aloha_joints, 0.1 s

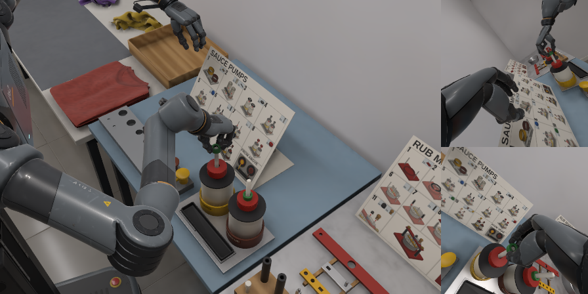R joints 52 53 -74 118 29 -65 72, 549 -49 1126, 0 0 -100, 97 26 1, 17, tips 17 28 123, 25 60 125, 6 62 124, -14 43 56. L joints 48 84 -56 88 148 -47 -73, 599 313 1201, 18 -33 -93, -46 80 -37, 40, tips 16 -18 124, 26 -75 125, 6 -75 125, -13 -40 67. Torso joints 899. Base. Camera 293 -784 1967, 23 63 -74, 94 -35 0
[0.844, 1.472, -0.970, 1.536, 2.591, -0.827, -1.282, 0.42, 0.016, -0.018, 0.124, 0.026, -0.075, 0.125, 0.006, -0.075, 0.125, -0.013, -0.040, 0.067, 0.916, 0.923, -1.286, 2.052, 0.502, -1.130, 1.253, 0.18, 0.017, 0.028, 0.123, 0.025, 0.060, 0.125, 0.006, 0.062, 0.124, -0.014, 0.043, 0.056, 0.899, 0.000, 0.000, 0.000]

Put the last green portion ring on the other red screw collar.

[0.844, 1.472, -0.970, 1.536, 2.591, -0.827, -1.282, 0.42, 0.016, -0.018, 0.124, 0.026, -0.075, 0.125, 0.006, -0.075, 0.125, -0.013, -0.040, 0.067, 0.907, 0.919, -1.291, 2.046, 0.489, -1.124, 1.256, 0.02, 0.018, 0.039, 0.121, 0.024, 0.053, 0.123, 0.006, 0.057, 0.123, -0.013, 0.043, 0.056, 0.899, 0.000, 0.000, 0.000]
